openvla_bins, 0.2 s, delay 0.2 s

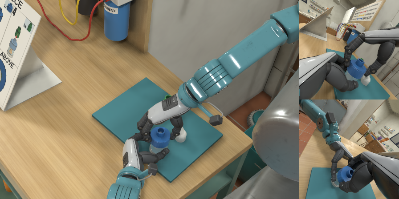R 26 93 1151, -8 66 75, -99 2 -13, 44, tips 15 16 124, 21 75 125, 4 74 125. L 22 117 1180, 71 -16 68, 61 62 -49, 35, tips 15 -20 125, 21 -68 125, 4 -71 125. Base. Camera 993, 8 -66 -74

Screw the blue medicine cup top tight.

128 128 128 127 137 139 74 128 128 128 128 128 128 128 128 128 128 128 128 128 128 128 53 128 128 128 128 128 128 128 128 128 128 128 128
